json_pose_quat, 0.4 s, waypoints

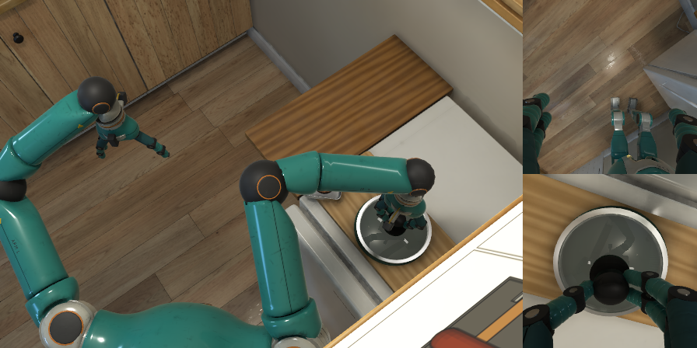R 415 -435 939, 0 0 -100, 48 88 0, 30, tips 0 -24 145, 12 23 147, -12 23 146. L 495 184 1064, 0 0 -100, 0 -100 0, 126, tips 0 75 145, 12 -74 147, -12 -74 147. Base. Camera -41 -253 2141, 42 11 -90, 10 -99 -8
{"right": {"position": [0.415, -0.435, 0.939], "rotation": [0.000, 0.248, 0.969, -0.001], "gripper": 0.030, "thumb": [0.000, -0.024, 0.145], "index": [0.012, 0.023, 0.147], "middle": [-0.012, 0.023, 0.146]}, "left": {"position": [0.495, 0.184, 1.064], "rotation": [0.000, 1.000, 0.000, 0.000], "gripper": 0.126, "thumb": [0.000, 0.075, 0.145], "index": [0.012, -0.074, 0.147], "middle": [-0.012, -0.074, 0.147]}, "base": [0.000, 0.000, 0.000]}

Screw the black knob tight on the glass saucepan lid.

{"right": {"position": [0.413, -0.435, 0.935], "rotation": [0.002, 0.665, 0.747, -0.001], "gripper": 0.015, "thumb": [0.000, 0.001, 0.134], "index": [0.012, 0.004, 0.140], "middle": [-0.012, 0.002, 0.139]}, "left": {"position": [0.495, 0.184, 1.063]}, "base": [0.000, 0.000, 0.001]}
